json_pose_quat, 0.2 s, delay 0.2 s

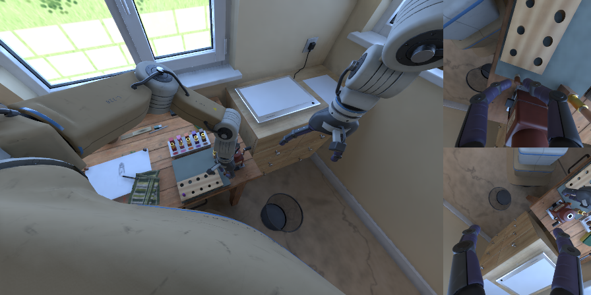R 390 -124 298, 0 0 -100, 0 100 0, 126, tips 0 -74 146, 0 74 147. L 332 112 46, 0 0 -100, 40 92 0, 19, tips 0 18 146, 0 -18 146. Base. Camera 83 26 668, 50 20 -84, 37 -93 0
{"right": {"position": [0.390, -0.124, 0.298], "rotation": [0.001, 0.000, -1.000, 0.001], "gripper": 0.126, "thumb": [0.000, -0.074, 0.146], "index": [0.000, 0.074, 0.147]}, "left": {"position": [0.332, 0.112, 0.046], "rotation": [0.000, 0.206, 0.979, 0.000], "gripper": 0.019, "thumb": [0.000, 0.018, 0.146], "index": [0.000, -0.018, 0.146]}, "base": [0.000, 0.000, 0.000]}

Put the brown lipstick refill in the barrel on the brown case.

{"left": {"position": [0.332, 0.112, 0.037], "rotation": [0.000, 0.207, 0.978, 0.000], "thumb": [0.000, 0.019, 0.146]}}
